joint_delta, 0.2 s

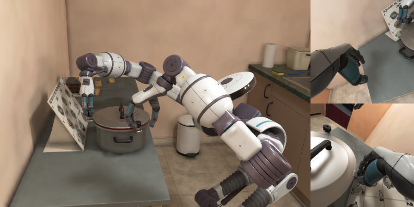R joints -12 124 73 82 132 -77 -41, 803 -321 181, 0 0 -100, 38 92 0, 28, tips 22 33 154, 34 81 155, 9 81 155. L joints 155 45 -68 108 89 -97 49, 700 119 278, 0 0 -100, -97 26 0, 47, tips 22 -24 153, 34 -91 155, 9 -91 154. Torso joints 156. Base. Camera 1143 1121 762, -41 -84 -34, -90 43 4

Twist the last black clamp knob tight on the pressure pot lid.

R546480454558427571683484t501517495i499496498m499495497 L500501500500500500500501t500500500i501500500m500499500 B500500500
